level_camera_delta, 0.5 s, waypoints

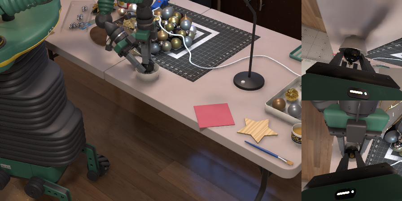R -54 1056 1706, 0 100 0, 30 0 95, 26. L -53 1091 1706, 67 58 -47, 58 0 82, 58. Base. Camera 1882, -2 60 80, 100 4 0

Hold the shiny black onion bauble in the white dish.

R500502500500500500500 L500501500500500500492
